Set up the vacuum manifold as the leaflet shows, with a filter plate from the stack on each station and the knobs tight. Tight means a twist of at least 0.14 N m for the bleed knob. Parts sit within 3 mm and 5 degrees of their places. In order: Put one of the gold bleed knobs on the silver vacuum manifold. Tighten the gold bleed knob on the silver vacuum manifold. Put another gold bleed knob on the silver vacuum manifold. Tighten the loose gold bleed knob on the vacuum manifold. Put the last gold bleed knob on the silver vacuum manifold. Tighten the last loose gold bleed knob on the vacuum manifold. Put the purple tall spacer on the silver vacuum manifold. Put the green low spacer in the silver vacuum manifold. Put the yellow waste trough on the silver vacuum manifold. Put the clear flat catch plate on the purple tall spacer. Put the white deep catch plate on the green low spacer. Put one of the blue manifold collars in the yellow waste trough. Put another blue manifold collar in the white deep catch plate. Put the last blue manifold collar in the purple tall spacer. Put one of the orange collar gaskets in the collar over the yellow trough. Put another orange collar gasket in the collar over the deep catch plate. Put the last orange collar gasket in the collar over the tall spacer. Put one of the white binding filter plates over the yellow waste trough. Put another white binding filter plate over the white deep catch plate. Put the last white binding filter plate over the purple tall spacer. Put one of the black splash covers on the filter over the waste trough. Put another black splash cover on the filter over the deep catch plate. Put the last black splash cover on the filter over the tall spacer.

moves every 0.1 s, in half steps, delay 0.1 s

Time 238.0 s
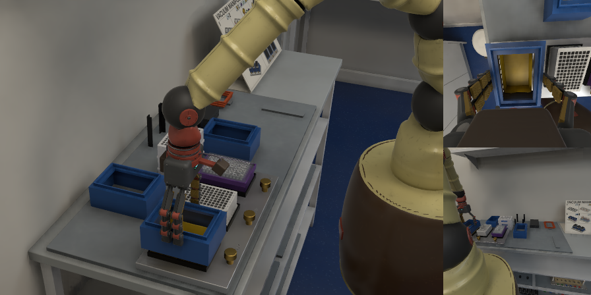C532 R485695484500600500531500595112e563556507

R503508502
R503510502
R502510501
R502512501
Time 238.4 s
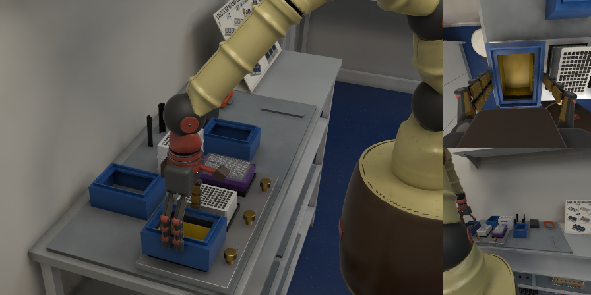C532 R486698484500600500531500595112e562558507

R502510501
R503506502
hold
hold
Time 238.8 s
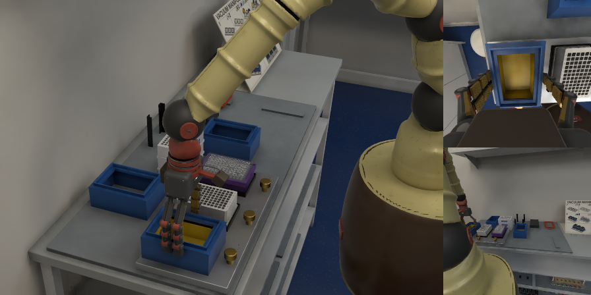C532 R486700484500600501531500595112e561559506

Re485502494
hold
hold
R502500501500500500514
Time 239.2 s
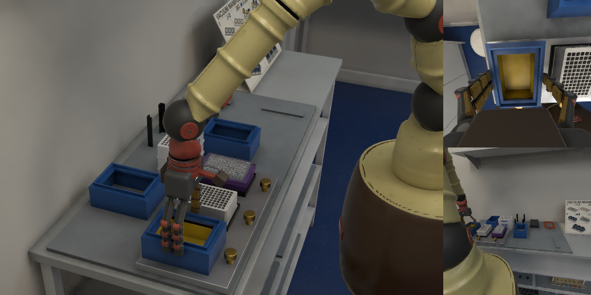C532 R486700484500600501531500595112e560558506

R502500501500500500509
hold
hold
hold
hold
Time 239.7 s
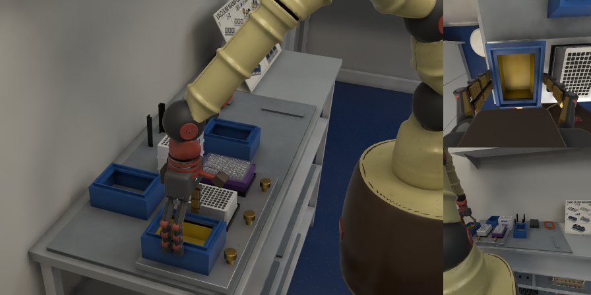C532 R485701483500600501531499595119e560559506

hold
hold
R502482504
R501468505
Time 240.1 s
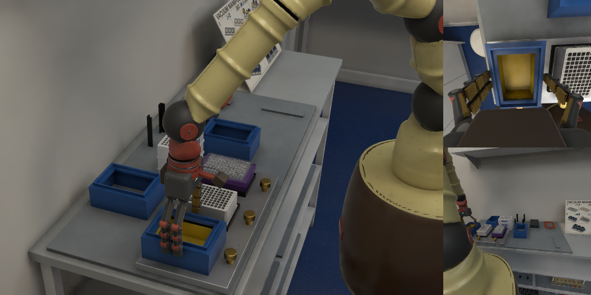C532 R486700484500600501531499595121e560558506

R495444513
R488430523500500500509
R474434536
R466458549
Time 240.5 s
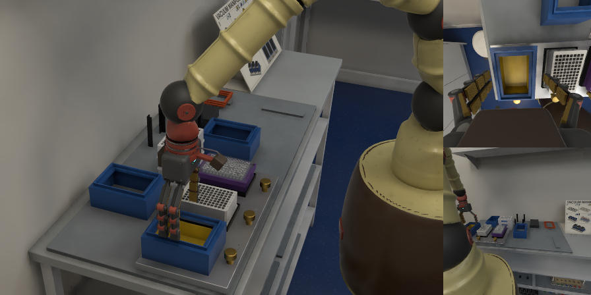C532 R483688488499600500531500595121e564554510

R454486561
R448504571
R443518580500500500500
R437520586
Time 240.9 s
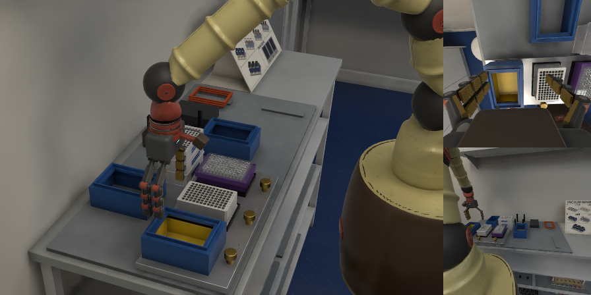C532 R472689501500600500531500595130e558557515

R434520591
R433520593
R436518588
R439516578
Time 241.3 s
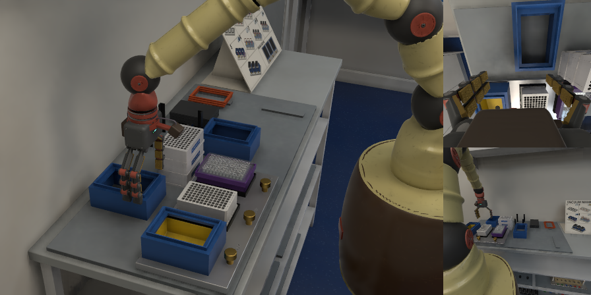C532 R459693519501600500531500595130e547566523

R448512567
R459512557
R472510544
R479510532
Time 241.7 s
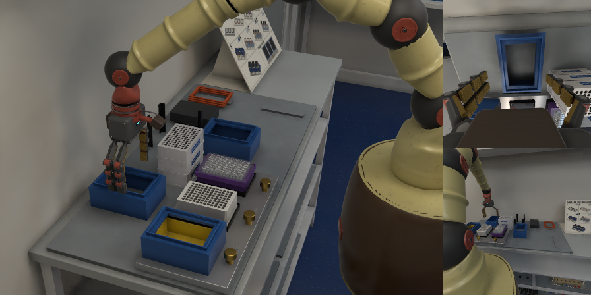C532 R449697531500600500531500595130e541572529

R491510518
R497508510
R501504503
hold
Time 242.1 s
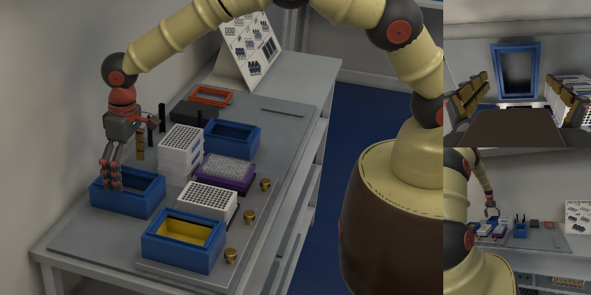C532 R447699534500600500531500595130e539575530

hold
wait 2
R502506501
R503516499
R503526499
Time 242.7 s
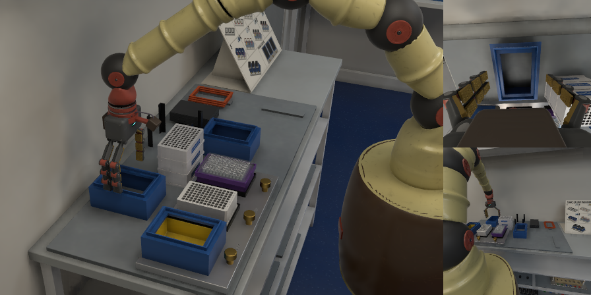C532 R447700533500600500531500595130e539576530

R502524501
R502518501
R502508501
R502500501
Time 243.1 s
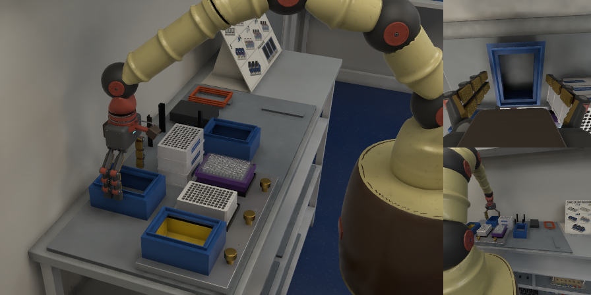C532 R447705533500600500531500595130e537578530

R503498502
R503496502498500499475
hold
R501496503
